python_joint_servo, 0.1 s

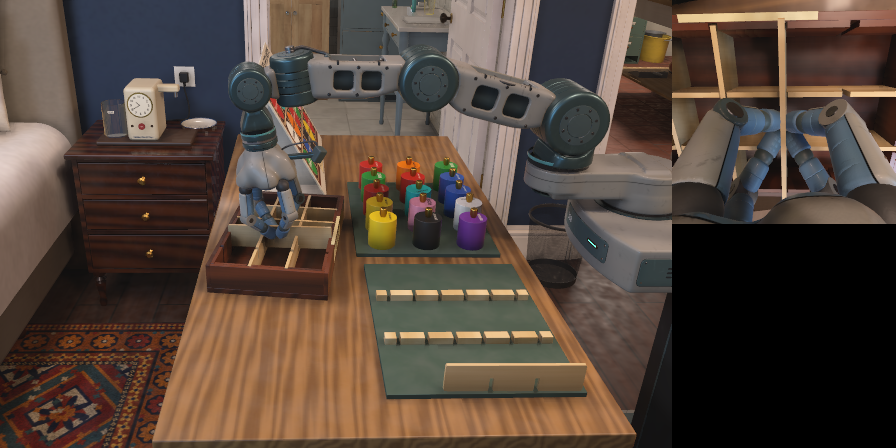R joints -1 -1 68 32 -4 89 -30, 729 32 62, -16 -1 -99, 79 59 -13, 8, tips 0 -14 155, 12 0 154, 0 12 154, -13 0 155. Torso joints 596. Base. Camera 684 1111 585, -5 -90 -43, -100 4 2
arm.servo_j([-0.025, -0.021, 1.181, 0.562, -0.062, 1.556, -0.528])
arm.gripper.move(0.008)
arm.move_thumb(0.000, -0.014, 0.155)
arm.move_index(0.012, 0.000, 0.154)
arm.move_middle(0.000, 0.012, 0.154)
arm.move_ring(-0.013, 0.000, 0.155)
torso.move(0.596)
base.move(0.000, 0.000, 0.000)

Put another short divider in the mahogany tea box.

arm.servo_j([-0.026, -0.020, 1.182, 0.561, -0.062, 1.557, -0.528])
arm.gripper.move(0.011)
arm.move_thumb(0.000, -0.017, 0.155)
arm.move_index(0.015, 0.000, 0.154)
arm.move_middle(0.000, 0.015, 0.154)
arm.move_ring(-0.016, 0.000, 0.155)
